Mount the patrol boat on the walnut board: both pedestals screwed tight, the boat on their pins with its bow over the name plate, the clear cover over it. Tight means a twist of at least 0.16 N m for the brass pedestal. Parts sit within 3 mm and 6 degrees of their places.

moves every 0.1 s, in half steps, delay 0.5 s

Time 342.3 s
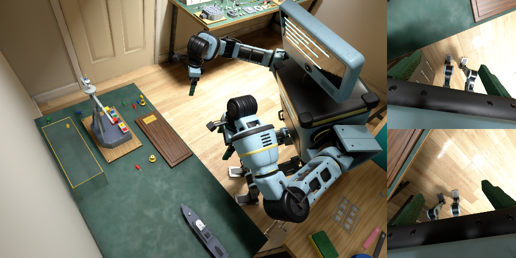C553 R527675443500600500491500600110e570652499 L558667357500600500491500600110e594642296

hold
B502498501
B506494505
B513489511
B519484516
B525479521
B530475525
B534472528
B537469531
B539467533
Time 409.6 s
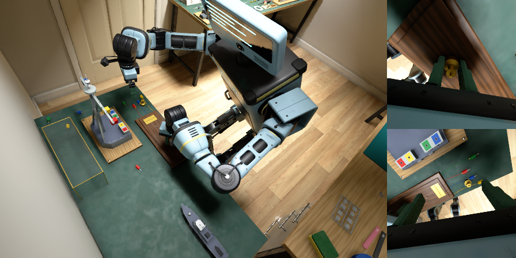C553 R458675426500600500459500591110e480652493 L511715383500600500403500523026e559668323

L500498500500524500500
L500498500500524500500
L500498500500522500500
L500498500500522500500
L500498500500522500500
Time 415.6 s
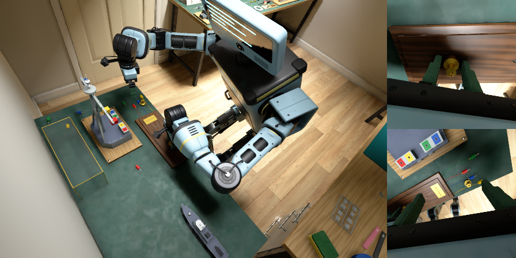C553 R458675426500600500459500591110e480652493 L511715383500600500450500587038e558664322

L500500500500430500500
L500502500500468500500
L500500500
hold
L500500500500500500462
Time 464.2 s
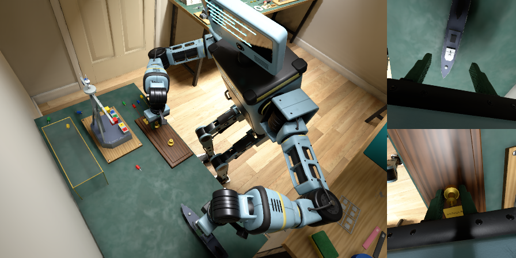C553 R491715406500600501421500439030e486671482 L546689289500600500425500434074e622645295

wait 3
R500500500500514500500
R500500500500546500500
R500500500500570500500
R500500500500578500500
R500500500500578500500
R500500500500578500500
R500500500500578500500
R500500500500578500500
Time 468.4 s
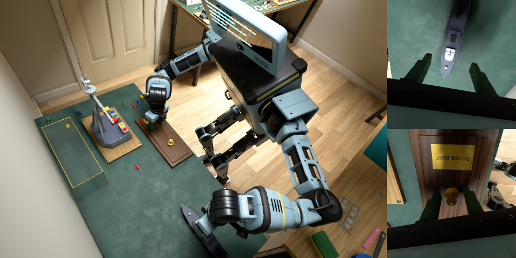C553 R491715406500600499558500582042e495688478 L546689289500600500425500434074e622645295

R500498500500402498500
R500500500500402500500
R500500500500402500500
R500500500500402500500
R500500500500402500500
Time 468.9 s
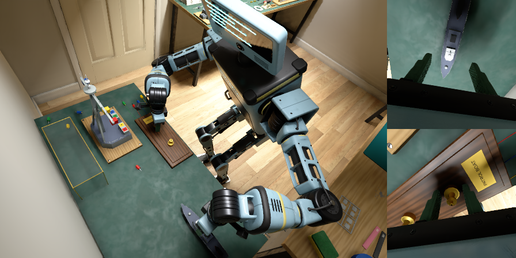C553 R491715406500600500461500592042e490681480 L546689289500600500425500434074e622645295

R500500500500400500500
R500498502500402500500
R500498500500404500500
R500500500500430500500
R500502500500468500500
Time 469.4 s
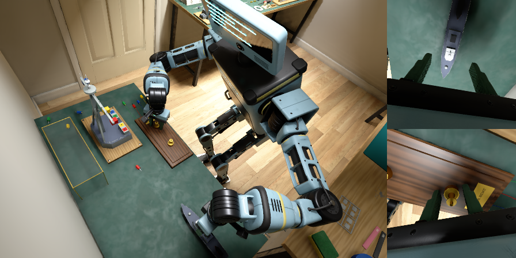C553 R491715406501600501403500523042e488676481 L546689289500600500425500434074e622645295

R500500500
hold
hold
R500500500500500500494
hold
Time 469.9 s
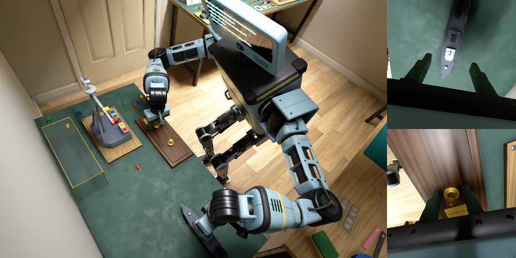C553 R491715406500600501419500441042e486671482 L546689289500600500425500434074e622645295

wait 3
R500500500500500500494
R500500500500500500494
R500500500500500500494
R500500500500500500494
R500500500500500500494
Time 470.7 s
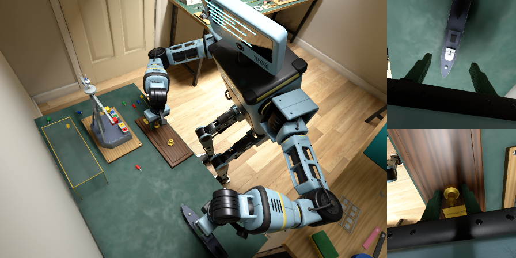C553 R491715406500600501421500438035e486671482 L546689289500600500425500434074e622645295

hold
hold
hold
hold
hold
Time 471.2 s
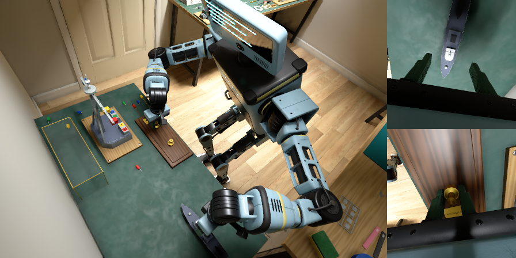C553 R491715406500600501421500438027e486671482 L546689289500600500425500434074e622645295

hold
R500500500500508500500
R500500500500536500500
R500500500500566500500
R500500500500578500500
R500500500500578500500
R500500500500576500500
R500500500500578500500
R500500498500580500500
R500500498500578500500
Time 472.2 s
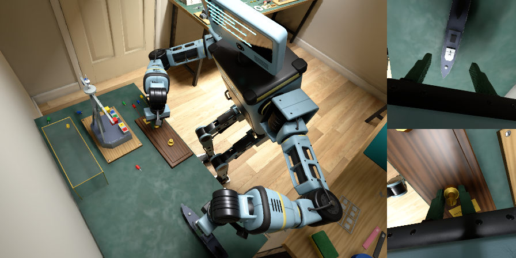C553 R491715406500600501405500469027e486673482 L546689289500600500425500434074e622645295

R500500500498578500500
R500500500500578500500
R500500500500578500500
R500500500500578500500
R500500500500578500500
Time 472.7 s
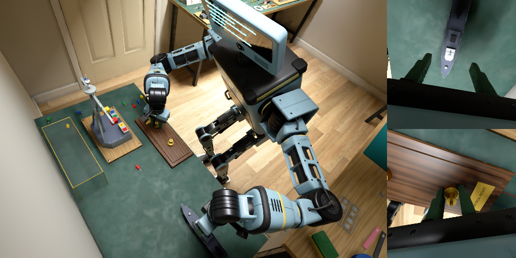C553 R491715406501600501409500542027e489678481 L546689289500600500425500434074e622645295

R500500500500576500500
R500500500500578500500
R500500500500578500500
R500500500500578500500
R500500500500578500500
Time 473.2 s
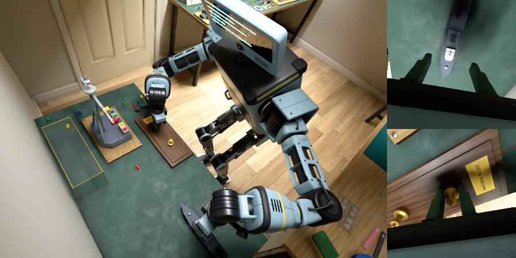C553 R491715406501600500461500592027e492684479 L546689289500600500425500434074e622645295

R500500500500578500500
R500500500500578500500
R500500500500570500500
R500500500500542500500
R500500500500514500500
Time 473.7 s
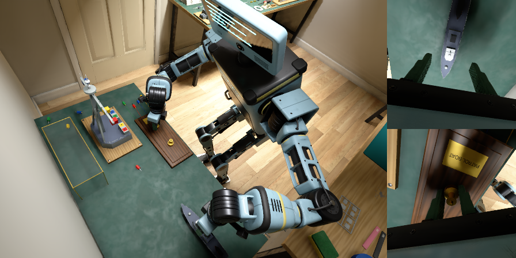C553 R491715406501600500534500594027e497690477 L546689289500600500425500434074e622645295

hold
hold
R500500500500500500515
hold
hold
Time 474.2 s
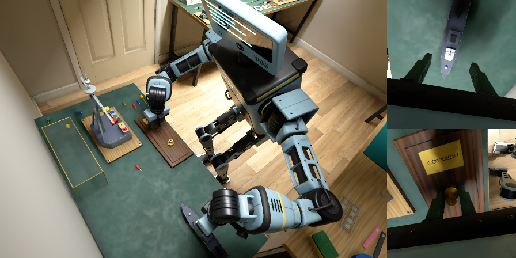C553 R491715406500600499579500562027e497691477 L546689289500600500425500434074e622645295

hold
hold
R500500500500490500500
R500500500500454500500
R500500500500420500500
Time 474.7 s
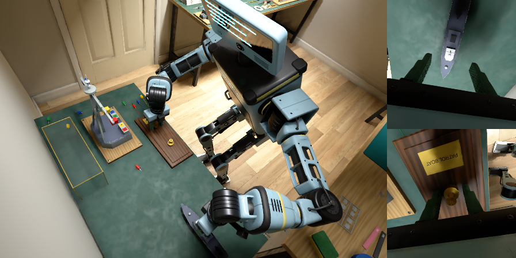C553 R491715406500600499579500561042e497691477 L546689289500600500425500434074e622645295

R500500500500406500500
R500500500500402500500
R500500500500400500500
R500500502500404500500
R502500500500402498500
R500500500500400498500
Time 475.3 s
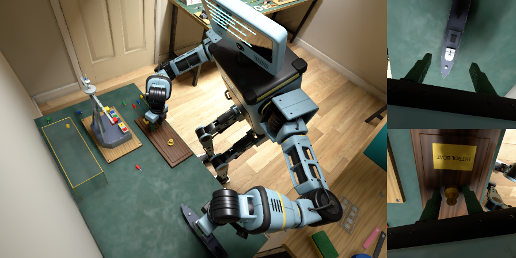C553 R491715406500600500548500588042e495688478 L546689289500600500425500434074e622645295

R500500500500404500500
R500500500500402500500
R500498500500402500500
R500500500500402500500
R500500500500402500500
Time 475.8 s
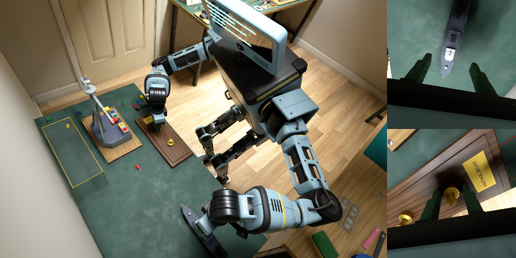C553 R491715406501600500465500594042e491682480 L546689289500600500425500434074e622645295

R500500500500404500500
R498498502500402500500
R500500500500402498500
R500500500500418500500
R500500500500456500500
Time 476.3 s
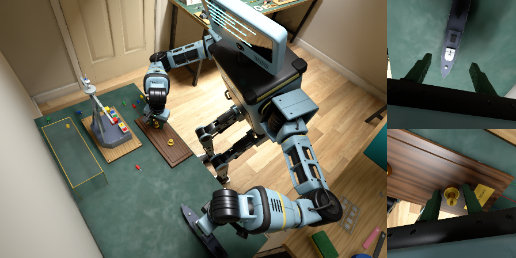C553 R491715406500600501402500519042e488676481 L546689289500600500425500434074e622645295

hold
hold
hold
hold
R500500500500500500494
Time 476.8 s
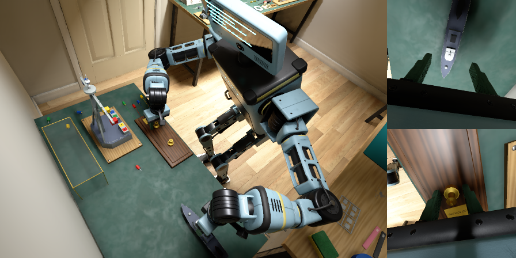C553 R491715406500600501420500440042e486672482 L546689289500600500425500434074e622645295

hold
R502500500500500500494
hold
R500500500500500500494
hold
R500500500500500500494
hold
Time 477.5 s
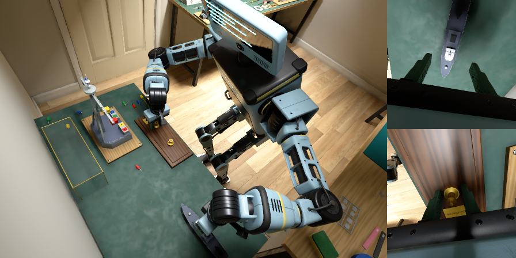C553 R491715406500600501421501439030e486671482 L546689289500600500425500434074e622645295

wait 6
R500500500500512500500
R500500500500542500500
R500500500500568500500
R500500498500578500500
R500500498500578500500
R500500498500578500500
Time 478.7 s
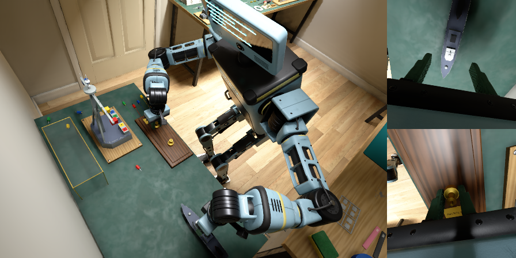C553 R491715406500600501420501440027e486672482 L546689289500600500425500434074e622645295

R500500500500578500500
R500500500500578500500
R500500500500578500500
R500500500500578500500
R500500500500578500500
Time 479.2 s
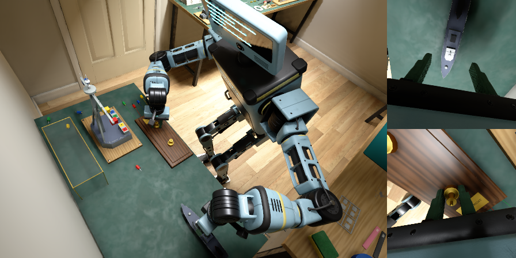C553 R491715406500600501400500501027e487675481 L546689289500600500425500434074e622645295

R500500500500578500500
R500500500500578500500
R500500500500578500500
R500500500500578500500
R500500500500578500500
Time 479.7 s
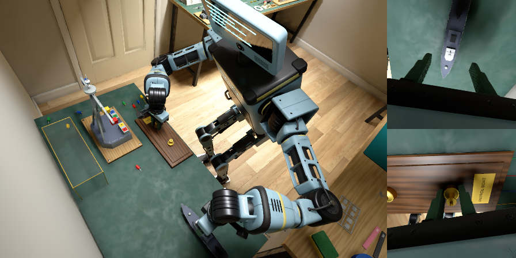C553 R491715406501600500427500569027e490681480 L546689289500600500425500434074e622645295

R500500500500578500500
R500500500500578500500
R500500500500578500500
R500500500500578500500
R500500502500578500500
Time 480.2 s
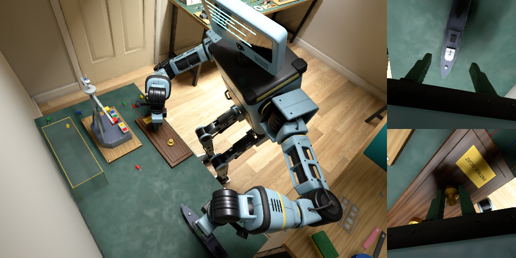C553 R491715406501600500493500600027e494687479 L546689289500600500425500434074e622645295

R500500502500566500500
R500500502502536500500
hold
hold
R500500500500500500515
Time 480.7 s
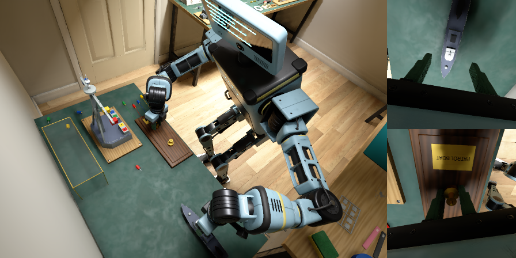C553 R491715406501600499563500578027e497691477 L546689289500600500425500434074e622645295

hold
hold
hold
hold
R500500500500484500500
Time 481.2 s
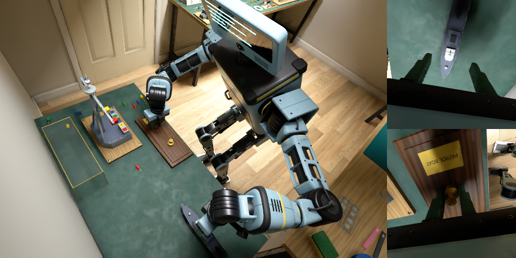C553 R491715406500600499579500561029e497691478 L546689289500600500425500434074e622645295

R500500500500446500500
R500500500500416500500
R500500500500404500500
R500500500500402500500
R502500500500402500500
R502500498500402500500
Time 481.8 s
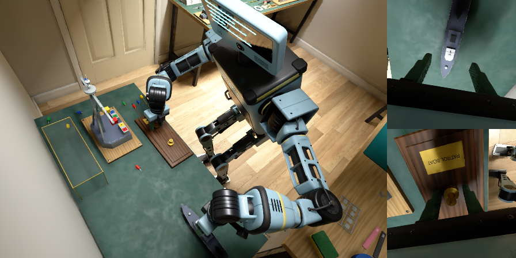C553 R491715406500600499572500569042e496690478 L546689289500600500425500434074e622645295

R500500500500404500500
R498500500500402498500
R498498500500402498500
R500500500500402500500
R502500500500402500500
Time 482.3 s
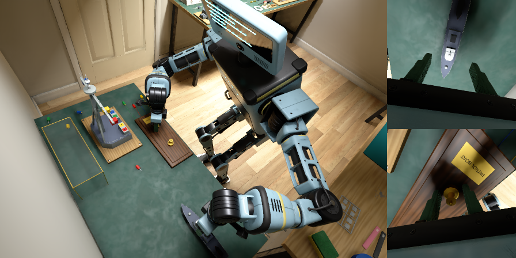C553 R491715406500600500499500600042e492684480 L546689289500600500425500434074e622645295

R500500500500402500500
R498498502500402500500
R500500502500402500500
R500500500500402500500
R500500498500404500500
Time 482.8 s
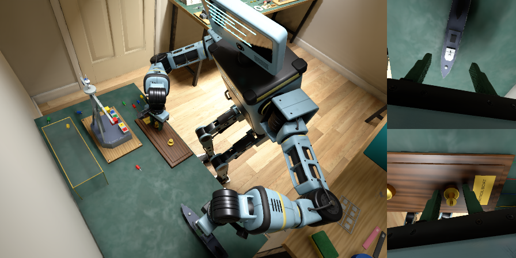C553 R491715406501600501414500551042e489678481 L546689289500600500425500434074e622645295

R500500500500424500500
R500500500500464500500
R500500500500492500500
hold
hold
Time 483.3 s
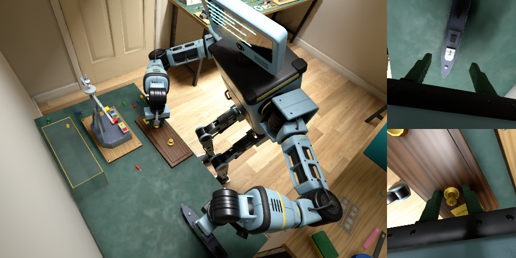C553 R491715406500600501408500461042e486673482 L546689289500600500425500434074e622645295

hold
R500500500500500500494
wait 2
R500500500500500500494
hold
R500500500500500500494
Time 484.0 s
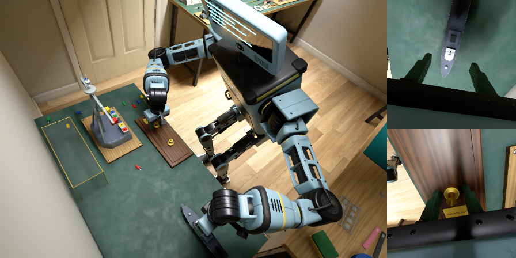C553 R491715406500600501421500439042e486671482 L546689289500600500425500434074e622645295

hold
R500500500500500500494
hold
hold
hold
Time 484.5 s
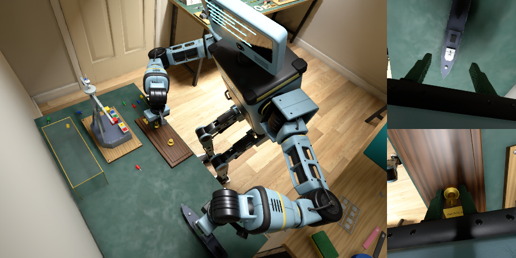C553 R491715406500600501421500439026e486671482 L546689289500600500425500434074e622645295

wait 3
R500500500500518500500
R500500500500548500500
R500500500500568500500
R500500500500574500500
R500500500500576500500
R500500500500576500500
R500500500500576500500
R500500500500576500500
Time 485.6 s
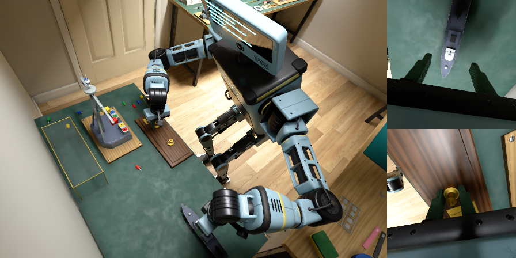C553 R491715406500600501408500460027e486673482 L546689289500600500425500434074e622645295

R500500500500576500500
R500500500500576500500
R500500500500576500500
R500500500500576500500
R500500500500576500500
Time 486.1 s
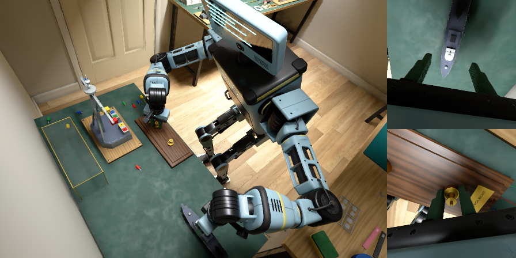C553 R491715406501600501405500531027e488678481 L546689289500600500425500434074e622645295

R500500500500576500500
R500500500500576500500
R500500500500576500500
R500500500500576500500
R502500500500576500500
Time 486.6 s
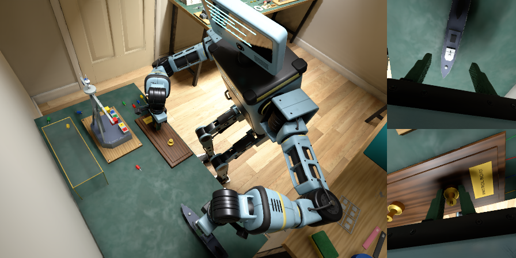C553 R491715406501600500449500586027e491683480 L546689289500600500425500434074e622645295

R502500500500558500500
R502500500500528500500
R500500500
hold
hold
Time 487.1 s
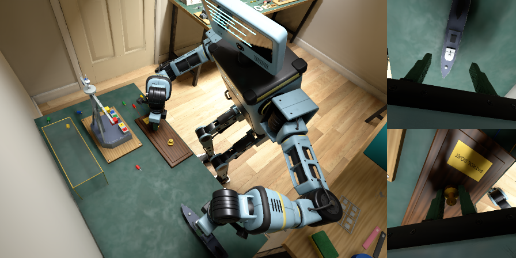C553 R491715406501600499513500599027e496689478 L546689289500600500425500434074e622645295

R500500500500500500515e491488504
hold
hold
hold
hold
hold
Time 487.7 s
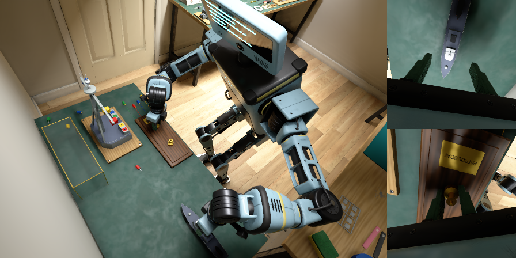C553 R491715406501600499538500592027e497691478 L546689289500600500425500434074e622645295

R500500500500494500500
R500500500500488500500e489486506
R500500500500482500500e480474510
R500498500500476500500e479468512
R500500500500470500500e479468512
R500500500500468500500e480466510
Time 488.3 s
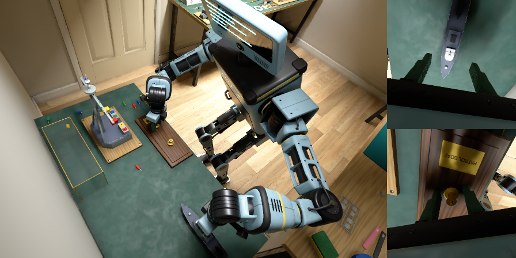C553 R491715406501600499538500593042e496689478 L546689289500600500425500434074e622645295

R500500502500468500500e480466510
R500498500500468500500e482464509
R500500500500468500500e484466507
R498500500500466500500
R500500500500466500500
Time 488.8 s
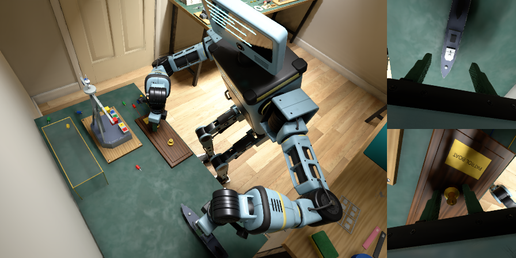C553 R491715406501600499516500599042e491683480 L546689289500600500425500434074e622645295

R500500500500468500500
R500500500500468500500
R500500500500468500500
R500500500500468500500
R498500500500468500500
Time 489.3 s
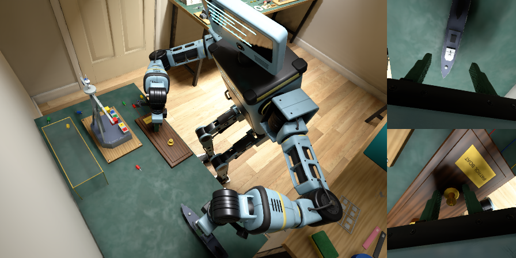C553 R491715407500600500485500599042e487674482 L546689289500600500425500434074e622645295

R498500500500468500500
R500500500500466500500
R500500500500466500500e495488503
R500500500500468500500
R500500502500468500500
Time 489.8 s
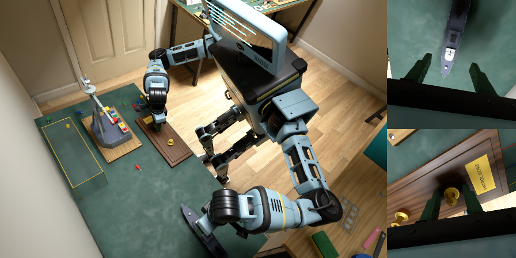C553 R491715406500600500455500589042e486673483 L546689289500600500425500434074e622645295

R500500500500468500500
R500498500500468500500
R500500500500468500500
R500500500500470500500
R500500500500474500500
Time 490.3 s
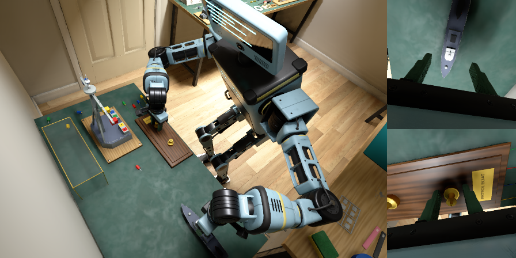C553 R491715406500600500429500571042e485671483 L546689289500600500425500434074e622645295

R500500500500480500500
R500500500500486500500
R498498500500492500500
hold
R500500500
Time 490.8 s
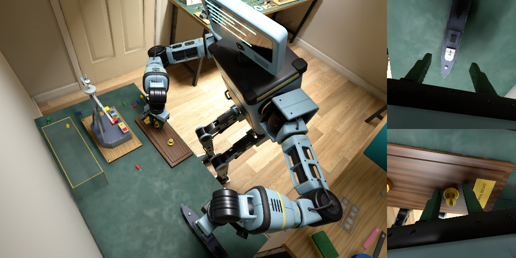C553 R491715407500600500413500549042e485670483 L546689289500600500425500434074e622645295

R500500500500500500460
R500500500500500500460
R500500500500500500468
hold
hold
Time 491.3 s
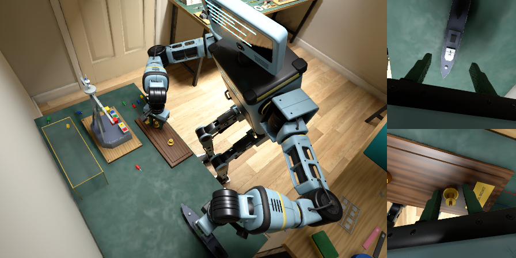C553 R491715407500600500408500538042e485669483 L546689289500600500425500434074e622645295

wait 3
R500500500500510502500
R500500500500518502500
R500500500500520500500
R500500500500520500500
R500500500500520500500
R500500500500520500500e498498500
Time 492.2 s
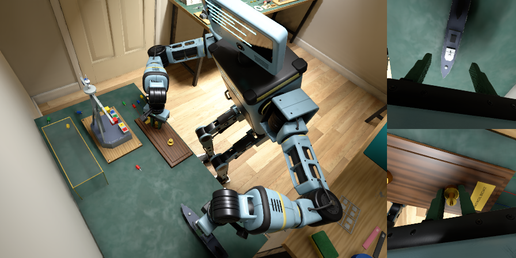C553 R491715407500600500407500538026e485669483 L546689289500600500425500434074e622645295

R500500500500522500500
R500500500500522500500
R500500500500520500500
R500500500500520500500
R500500500500520500500
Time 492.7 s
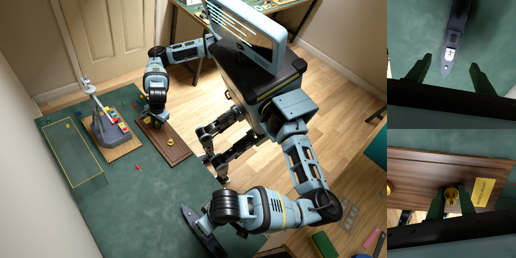C553 R491715407500600500416500554026e485670483 L546689289500600500425500434074e622645295

R500500500500520500500
R500500500500520500500
R500500500500520500500
R500500500500520500500
R500500500500520500500
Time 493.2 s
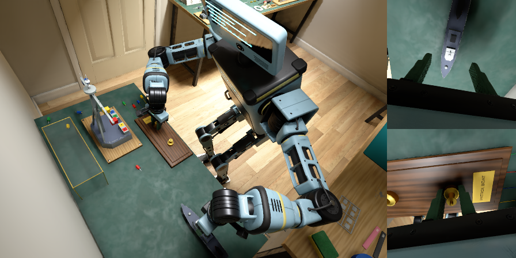C553 R491715407500600500428500570026e485671483 L546689289500600500425500434074e622646295

R500500500500522500500
R500500500500522500500
R500500500500520500500
R500500500500520500500
R500500500500520500500
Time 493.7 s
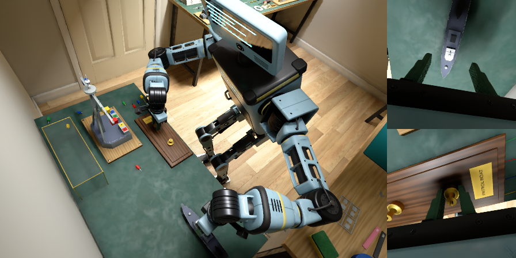C553 R491715407500600500443500582026e486672483 L546689289500600500425500434074e622646295

R500500500500520500500e500498500
R500500500500520500500
R500500500500520500500
R502500500500520500500
R502500500500520500500
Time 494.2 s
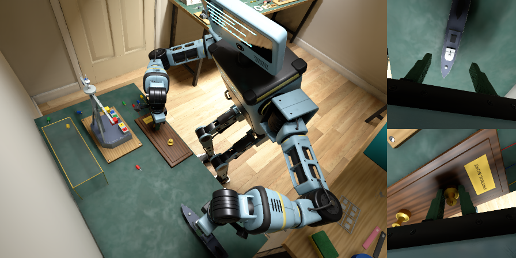C553 R491715407500600500461500592026e486673483 L546689289500600500425500434074e622646295

R502500500500520500500e496490501
R502500500500520500500e491478502
R500500500500520500500
R500500500500520500500
R500500500500522500500
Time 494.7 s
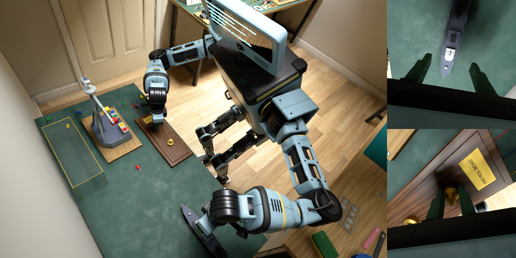C553 R491715407500600500479500598026e487674483 L546689289500600500425500434074e622645295

R500500500500520500500
R500500500500514500500
R500500500500496500500
hold
hold
